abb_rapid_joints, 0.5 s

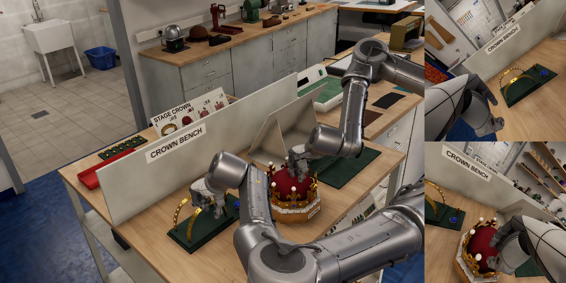R joints 109 23 -96 122 71 -93 147, 523 83 1053, 5 0 -100, 91 -42 5, 19, tips 16 33 134, 25 68 135, 7 68 135, -11 43 71. L joints 46 99 -47 129 67 -57 56, 568 426 1100, 0 0 -100, -100 0 0, 16, tips 15 -28 134, 17 -73 135, 7 -47 80, -11 -44 71. Torso joints 754. Base. Camera -81 898 1797, 68 -53 -50, -66 -74 -11
T_ROB_R: MoveAbsJ [108.5,23.0,-96.3,121.8,71.3,-93.2,147.4], vmax, fine, tool0;
T_ROB_R: g_MoveTo 19.4;
T_ROB_R: Set_thumb [15.6,32.7,134.1];
T_ROB_R: Set_index [25.3,68.1,135.5];
T_ROB_R: Set_middle [7.2,68.5,135.0];
T_ROB_R: Set_ring [-10.7,43.4,71.1];
T_ROB_L: MoveAbsJ [45.7,98.7,-46.5,129.1,66.8,-57.1,55.9], vmax, fine, tool0;
T_ROB_L: g_MoveTo 16.1;
T_ROB_L: Set_thumb [14.9,-27.8,133.7];
T_ROB_L: Set_index [16.6,-73.2,135.0];
T_ROB_L: Set_middle [6.9,-47.0,80.4];
T_ROB_L: Set_ring [-10.9,-43.6,71.4];
Set_torso [754.1];
Set_base [0.0,0.0,0.0];

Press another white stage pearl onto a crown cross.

T_ROB_R: MoveAbsJ [104.8,36.5,-101.1,131.7,68.2,-93.4,151.3], vmax, fine, tool0;
T_ROB_R: g_MoveTo 19.6;
T_ROB_R: Set_thumb [15.5,32.8,133.8];
T_ROB_R: Set_middle [7.2,68.4,135.0];
T_ROB_R: Set_ring [-10.8,43.2,70.4];
T_ROB_L: MoveAbsJ [45.5,98.7,-46.6,129.0,66.5,-56.8,56.0], vmax, fine, tool0;
T_ROB_L: g_MoveTo 16.0;
T_ROB_L: Set_thumb [15.0,-27.5,133.7];
T_ROB_L: Set_index [16.4,-73.3,135.0];
T_ROB_L: Set_middle [7.0,-47.2,79.7];
T_ROB_L: Set_ring [-10.9,-43.6,70.7];
Set_torso [755.4];
